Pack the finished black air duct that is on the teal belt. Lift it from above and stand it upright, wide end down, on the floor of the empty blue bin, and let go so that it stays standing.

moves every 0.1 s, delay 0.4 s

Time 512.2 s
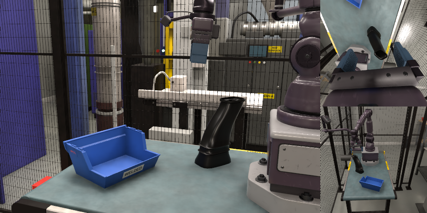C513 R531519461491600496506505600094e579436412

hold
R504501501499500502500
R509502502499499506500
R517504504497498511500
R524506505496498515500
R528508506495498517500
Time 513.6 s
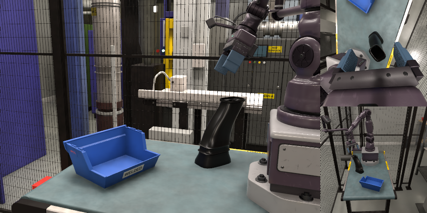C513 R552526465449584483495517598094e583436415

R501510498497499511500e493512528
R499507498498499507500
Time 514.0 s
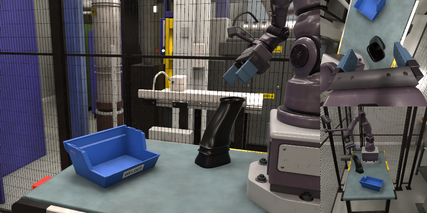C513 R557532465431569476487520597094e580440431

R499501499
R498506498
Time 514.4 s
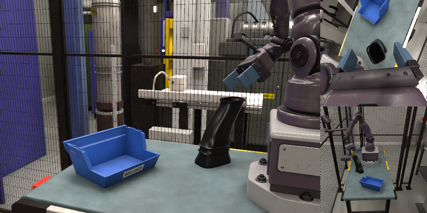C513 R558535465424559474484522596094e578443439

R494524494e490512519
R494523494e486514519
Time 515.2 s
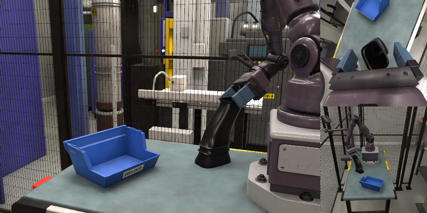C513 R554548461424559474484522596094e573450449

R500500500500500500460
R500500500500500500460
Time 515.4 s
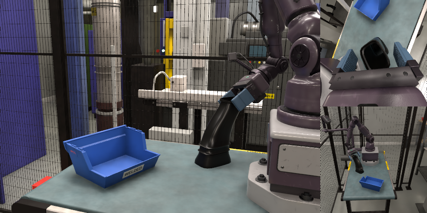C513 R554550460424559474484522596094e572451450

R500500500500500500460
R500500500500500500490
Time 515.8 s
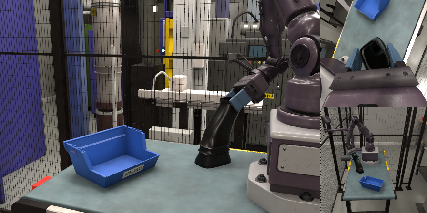C513 R554550460424559474484522596064e572451451

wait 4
R499489500
R498477500
R493464499
R487456497
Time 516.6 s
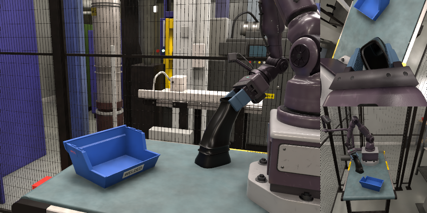C513 R554550460424559474484522596056e572451451

R478456495
R469461493
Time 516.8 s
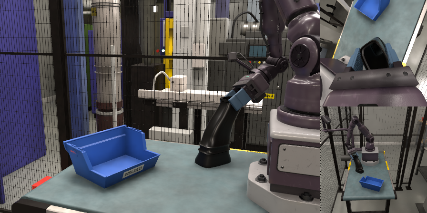C513 R554548460424560474484522596056e572450449

R462468491
R458475490
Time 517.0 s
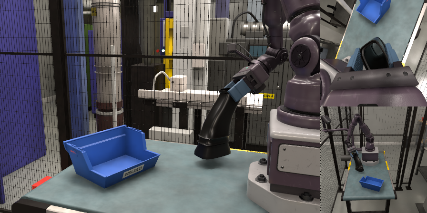C513 R553543460424560474485522596056e574445441

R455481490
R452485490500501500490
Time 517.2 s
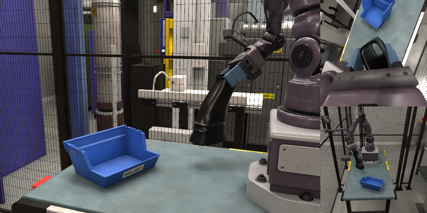C513 R550533460424560474485522596056e577440430

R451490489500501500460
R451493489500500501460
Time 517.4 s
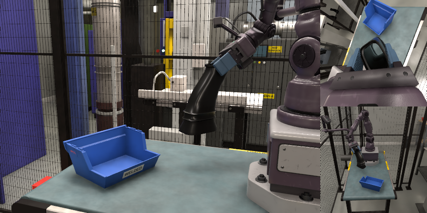C513 R542525458424560474484522596056e579437421

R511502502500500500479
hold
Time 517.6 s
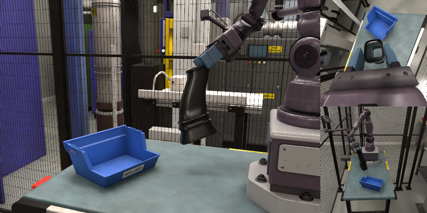C513 R530519455424560474484522596046e580436417

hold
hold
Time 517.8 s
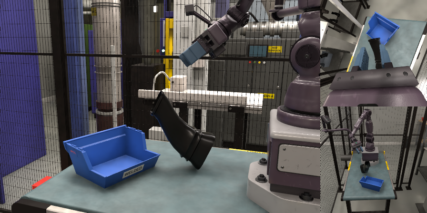C513 R519517453424560474485522596020e579436415

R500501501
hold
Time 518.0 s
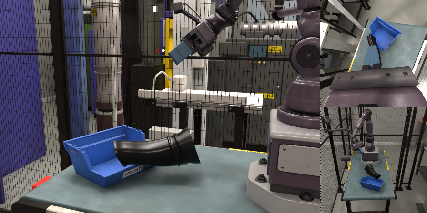C513 R518517452425560474484522596000e579436415

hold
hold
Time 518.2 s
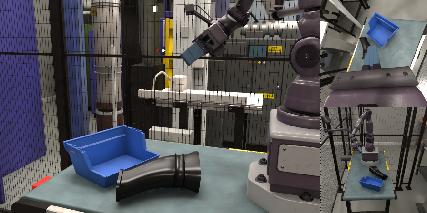C513 R522517453424560474485522596000e580436415

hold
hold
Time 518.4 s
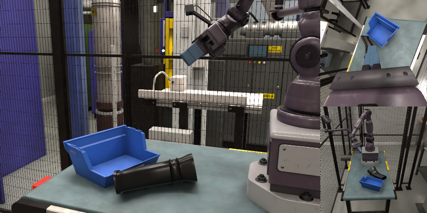C513 R522517453424560474485522596000e580436415

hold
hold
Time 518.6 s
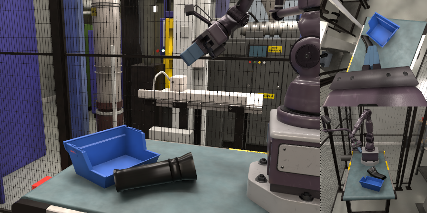C513 R522517453424560474485522596000e580436415

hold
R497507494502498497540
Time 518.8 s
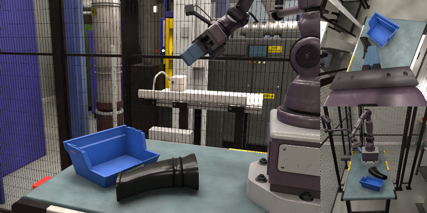C513 R522517453424560474485522596000e580436415

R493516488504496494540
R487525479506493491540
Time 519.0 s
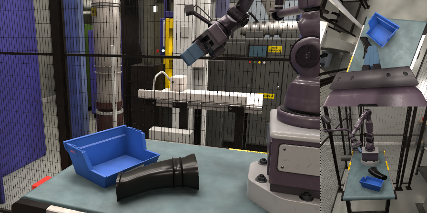C513 R522517453424560474485522596000e580436415

R483533472508492488540
R482537469508491487534
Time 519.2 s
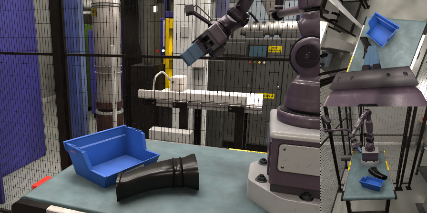C513 R522517453424560474485522596000e580436415

R481537468508491488500
R481536468508492488500
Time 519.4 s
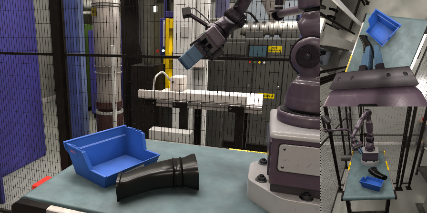C513 R520520451428564474483520596019e579436415

R481536468508492488500
R481537468508491488500
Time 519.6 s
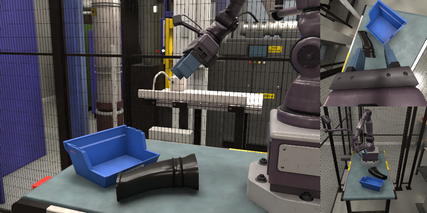C513 R517525446433570473479517596050e576437416

R481537469509491487500
R482535471509491487500
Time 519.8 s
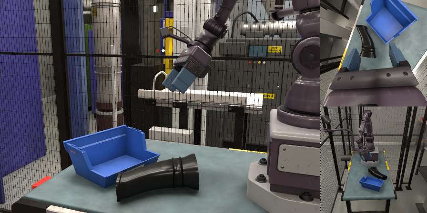C513 R512536438445579474473513595074e571438418

R484534474509491488500
R487532478509491488500
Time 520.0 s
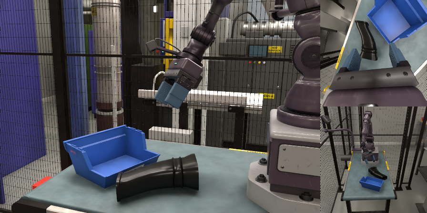C513 R509542432452584475469510595074e564440419

R489529482508491488500
R493524487505494491500
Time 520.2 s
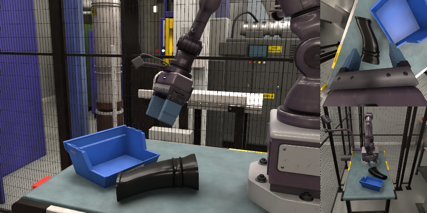C513 R505550425462590477463508593074e555443419

R496519492503497495500
R498511496
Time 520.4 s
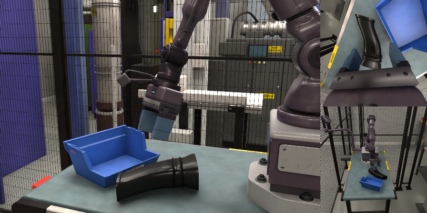C513 R501558419472594481458505590074e545447415

hold
R500500500500500500500
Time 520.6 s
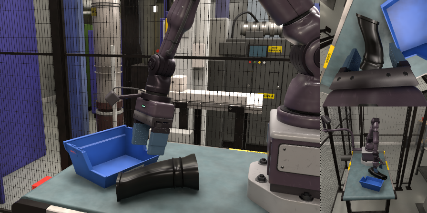C513 R497567414485598487450504587074e537453407

hold
R499501500
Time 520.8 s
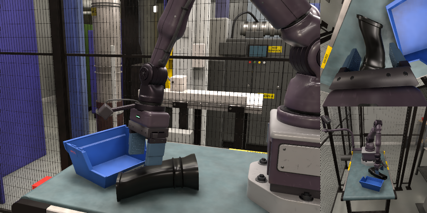C513 R496571412490599489448504586074e533456404

R499509500
R498518499499500499500
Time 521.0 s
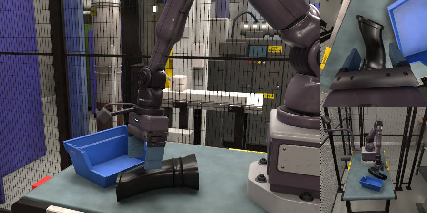C513 R496572412490599490448504585074e533457404

R497527497
R496530497
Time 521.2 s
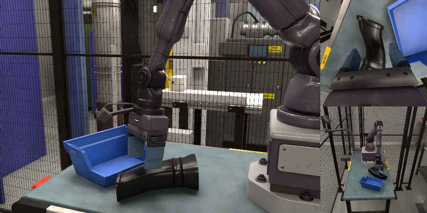C513 R496572412490599490448504585074e533457404

R497524497
R499514498
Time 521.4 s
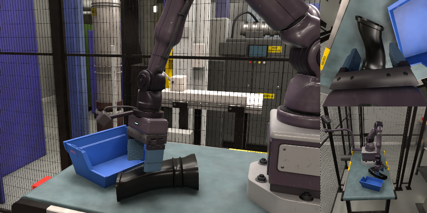C513 R496575412490599490448504585074e531458404

R500506499
hold
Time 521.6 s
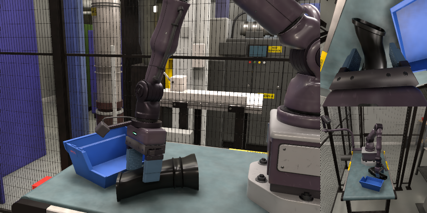C513 R495581411491599489448505585074e527462406

hold
R500500500500501500460
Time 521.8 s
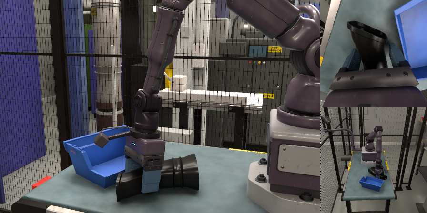C513 R495586410491599489448505585074e524467408

R500500500500501500460
R500500500500500500460
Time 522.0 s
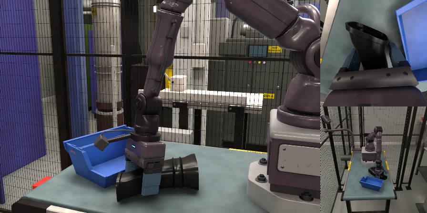C513 R495587410491599489448505585074e523468408

R500500500500499500490
R500500500500500500490
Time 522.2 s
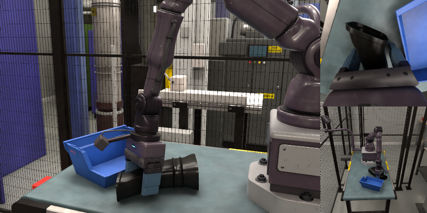C513 R495587410491599489448505585074e523468408

R500500500500500500490
hold
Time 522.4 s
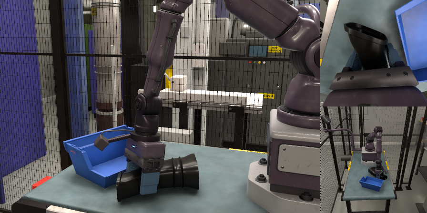C513 R495587410491599489449505586062e523468408

hold
hold
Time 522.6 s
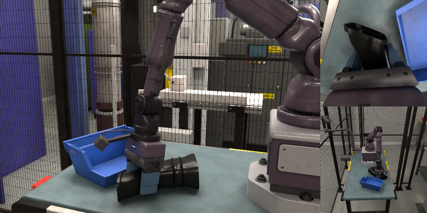C513 R495587410491599489449505586062e523468409

hold
R499488500
R499477501500501502500
R497471503503503507500
R495470504505505513500
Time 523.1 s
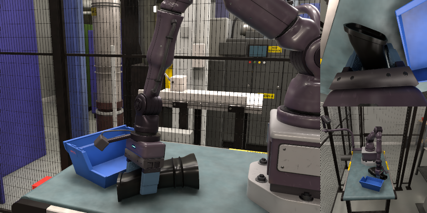C513 R495587410491599489449505586062e523468409

R494469504505506516500
R493468505506506516500
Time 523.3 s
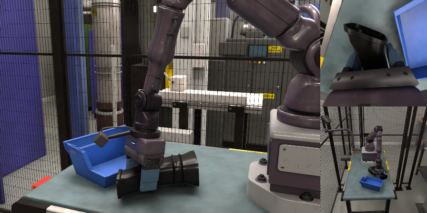C513 R494583410490599489449504586062e524466408

R492467507506506516500
R492467507506506516500
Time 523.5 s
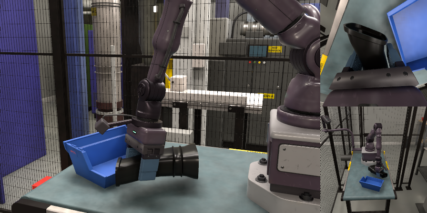C513 R493577411483598492451498587062e528461407

R491468508506507516500
R490469508506507516500
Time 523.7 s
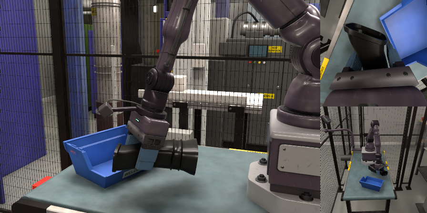C513 R492570412470595497456489589062e534455412

R489470509506506516500
R489471510506506516500
